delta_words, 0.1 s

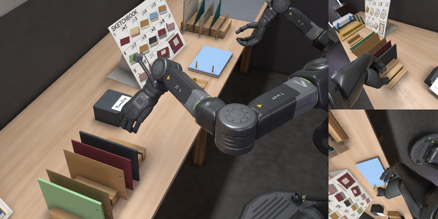R 339 876 1507, -97 25 -7, 25 97 0, 23, tips 15 28 125, 21 65 125, 4 66 125, -13 66 122, -28 68 109. L -109 822 885, -16 94 31, 71 -11 70, 18, tips 15 -30 125, 21 -63 125, 4 -63 125, -13 -64 122, -28 -66 109. Base. Camera 1016, 0 66 75, 100 0 0

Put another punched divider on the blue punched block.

R left 4 up 30 near 11 tipaway 1 ccw 5 tipleft 7 open 1t500500500i500500500m500500500r500500500l500501500 L left 36 up 3 near 45 tipnear 2 ccw 4 tipleft 4 open 1t500500500i500500500m500500500r500500500l500500500 B500500500
